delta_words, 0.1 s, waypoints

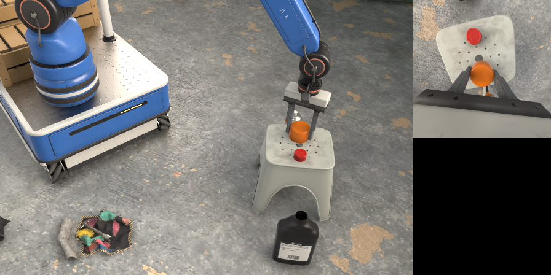R 305 887 1012, -1 100 0, -88 -1 47, 64. Camera 1130, 0 67 74, 100 0 0

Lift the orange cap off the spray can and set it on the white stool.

R right 1 up 1 away 2 close 10
